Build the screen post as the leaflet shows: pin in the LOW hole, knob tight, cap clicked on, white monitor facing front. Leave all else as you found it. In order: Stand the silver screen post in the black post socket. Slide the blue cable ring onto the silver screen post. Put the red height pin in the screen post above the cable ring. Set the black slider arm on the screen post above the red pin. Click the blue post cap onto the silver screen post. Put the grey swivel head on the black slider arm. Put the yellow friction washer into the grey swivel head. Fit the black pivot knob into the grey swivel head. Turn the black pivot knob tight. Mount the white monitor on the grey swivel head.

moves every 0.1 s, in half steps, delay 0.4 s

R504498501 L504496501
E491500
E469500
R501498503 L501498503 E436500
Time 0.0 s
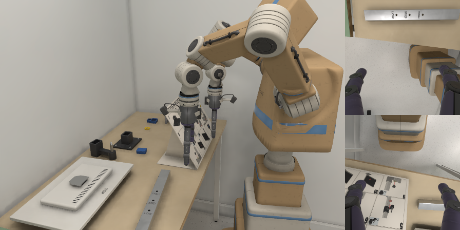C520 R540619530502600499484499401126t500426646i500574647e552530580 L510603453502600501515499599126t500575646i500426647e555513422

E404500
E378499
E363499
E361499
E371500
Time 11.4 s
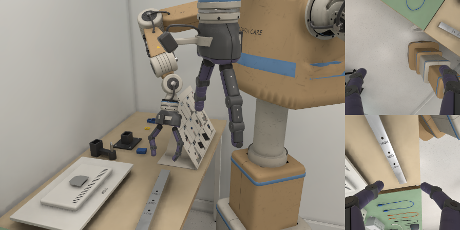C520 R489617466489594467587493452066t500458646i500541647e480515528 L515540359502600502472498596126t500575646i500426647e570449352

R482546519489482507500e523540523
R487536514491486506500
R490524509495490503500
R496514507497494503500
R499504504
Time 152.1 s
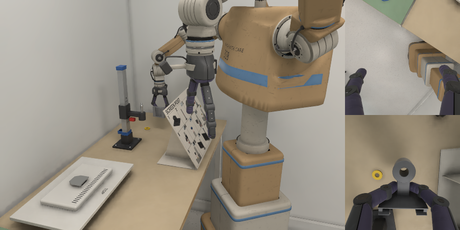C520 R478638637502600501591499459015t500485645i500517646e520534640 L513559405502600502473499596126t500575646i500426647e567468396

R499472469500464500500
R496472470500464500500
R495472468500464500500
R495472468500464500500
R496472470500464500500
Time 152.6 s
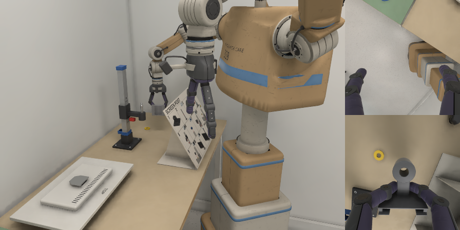C520 R476632630501600502600499493015t500485645i500517646e519533640 L513559405502600502473499596126t500575646i500426647e567468396

R497472468499464498500
R497472468499464498500
R496472472500464500500
R499472473500464500500i500456470
R498474471500464500500
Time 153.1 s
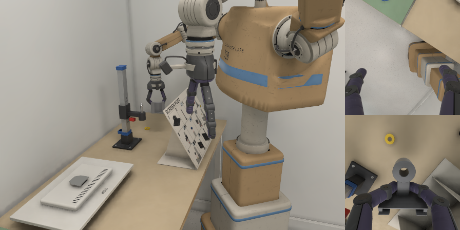C520 R473625622500600502596499527015t500485645i500517646e518531639 L513559405502600502473499596126t500575646i500426647e567468396

R497474470500464500500
R497470468500464500500
R496464464500464500500e478482488
R495458462500464500500e473474485
R495452460500466500500e472476483
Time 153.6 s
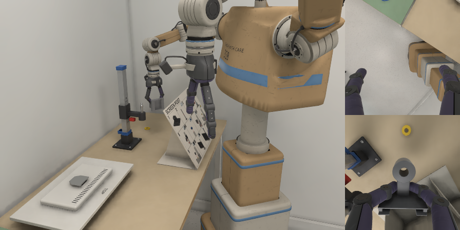C520 R472619615500600502583499556015t500485645i500517646e515531637 L513559405502600502473499596126t500575646i500426647e567468396

R497450459499466498500e472472481
R497452459499466498500e471466479
R496456464500472500500e475464478 Le494500500
R497464470500478500500e480470481
R500472477500484500500e484478482
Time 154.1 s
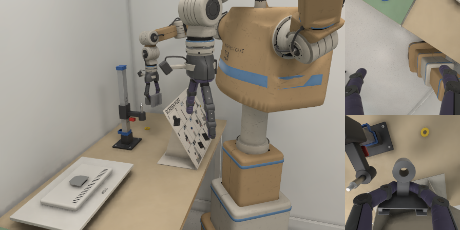C520 R470610604499600502556499583015t500485645i500517646e510526635 L513559405502600502473499596126t500575646i500426647e567468396

R502482485500490500500e488488489
R502488493e494494495
hold
hold
hold
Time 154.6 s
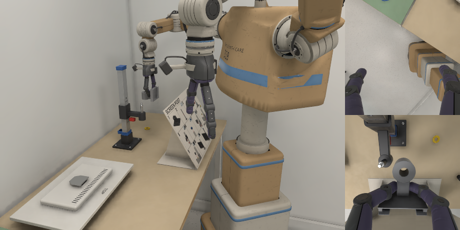C520 R468600595499600502535499594015t500485645i500517646e505518630 L513559404502600502473499596126t500575646i500426647e567468396

R502498493
R500498485
R495498476501500502500e482486482
R491498469e475482472
R490496463501500502500e472482468
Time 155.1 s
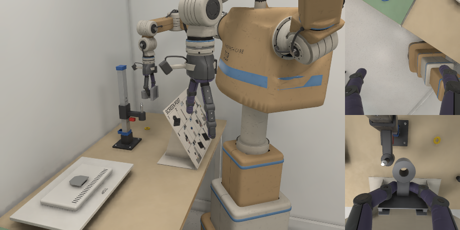C520 R468599594499600501533499594015t500485645i500517646e504518630 L513559405502600502473499596126t500575646i500426647e567468396

R491498463501500502500e475482470
R497498474t500529484e483484478
R499498484501500502500e490488486
hold
hold
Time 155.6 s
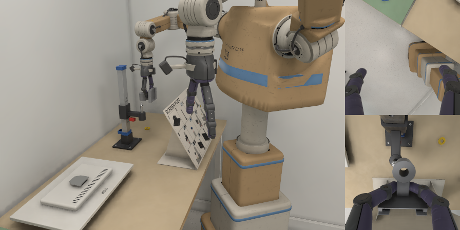C520 R466599589498600502533499594015t500485645i500517646e499514625 L513559404502600502473499596126t500575646i500426647e567468396

R502496499
hold
hold
R502498499
R502500499
